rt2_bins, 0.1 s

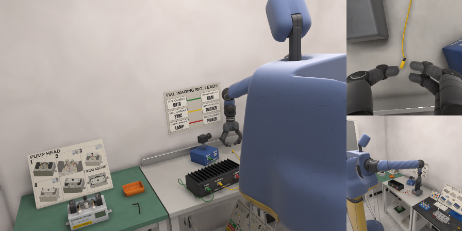R 838 -472 56, 0 0 -100, 42 91 0, 22, tips 0 -23 158, 15 21 160, -15 21 160. Base. Camera -505 833 860, 81 -52 -29, -56 -82 -11

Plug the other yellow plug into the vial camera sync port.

0 127 128 120 128 128 117 218 128 128 128 128 128 128 128 128 128 128 128 128
